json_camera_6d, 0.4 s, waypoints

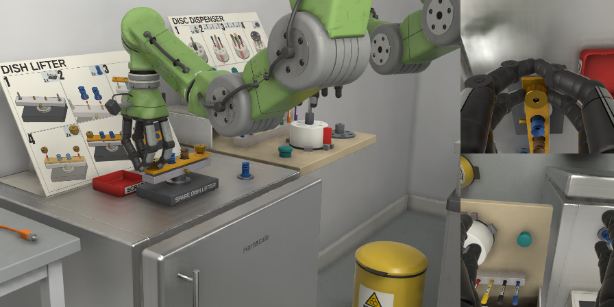R 213 -137 1437, -1 96 27, -53 22 -82, 126, tips 18 -74 147, 18 74 147, -18 74 147, -18 -74 147. L -166 18 1185, -1 96 27, -75 -19 63, 0, tips 19 2 145, 18 -7 146, -18 -18 146, -18 16 146. Base. Camera 422, 1 -96 -27
{"right": {"position": [0.213, -0.137, 1.437], "rotation": [0.849, 0.148, -0.507, -0.528, 0.223, -0.819], "gripper": 0.126, "thumb": [0.018, -0.074, 0.147], "index": [0.018, 0.074, 0.147], "middle": [-0.018, 0.074, 0.147], "ring": [-0.018, -0.074, 0.147]}, "left": {"position": [-0.166, 0.018, 1.185], "rotation": [-0.659, 0.193, -0.727, -0.752, -0.186, 0.632], "gripper": 0.000, "thumb": [0.019, 0.002, 0.145], "index": [0.018, -0.007, 0.146], "middle": [-0.018, -0.018, 0.146], "ring": [-0.018, 0.016, 0.146]}, "base": [0.000, 0.000, 0.000]}

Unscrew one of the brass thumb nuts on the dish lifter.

{"right": {"position": [0.213, -0.136, 1.437], "rotation": [0.849, 0.149, -0.507, -0.528, 0.223, -0.819], "gripper": 0.126, "thumb": [0.018, -0.074, 0.147], "index": [0.018, 0.074, 0.147], "middle": [-0.018, 0.074, 0.147], "ring": [-0.018, -0.074, 0.147]}, "left": {"position": [-0.156, 0.019, 1.182], "rotation": [-0.214, 0.262, -0.941, -0.977, -0.067, 0.204], "gripper": 0.000, "thumb": [0.019, -0.026, 0.124], "index": [0.018, 0.034, 0.113], "middle": [-0.018, 0.025, 0.117], "ring": [-0.018, -0.027, 0.117]}, "base": [0.000, 0.000, 0.000]}
